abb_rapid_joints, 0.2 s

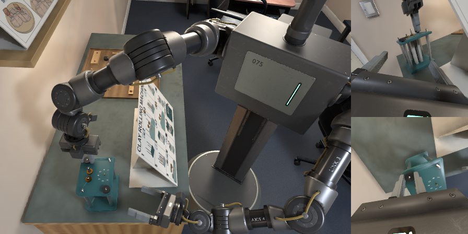R joints 112 -3 136 78 49 30 163, 607 -402 173, 0 0 -100, -49 87 0, 24. L joints 57 4 -99 62 19 17 -144, 600 -182 121, 29 -96 0, -83 -25 -50, 110. Torso joints 780. Base. Camera 808 41 920, -56 -31 -77, -56 83 7
T_ROB_R: MoveAbsJ [111.9,-2.9,136.3,78.4,49.0,29.7,162.9], vmax, fine, tool0;
T_ROB_R: g_MoveTo 24.3;
T_ROB_L: MoveAbsJ [57.4,4.3,-99.1,61.5,18.9,17.4,-144.0], vmax, fine, tool0;
T_ROB_L: g_MoveTo 110.0;
Set_torso [779.5];
Set_base [0.0,0.0,0.0];

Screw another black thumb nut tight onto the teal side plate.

T_ROB_R: MoveAbsJ [111.9,-2.8,136.4,78.2,49.0,29.8,163.0], vmax, fine, tool0;
T_ROB_R: g_MoveTo 39.3;
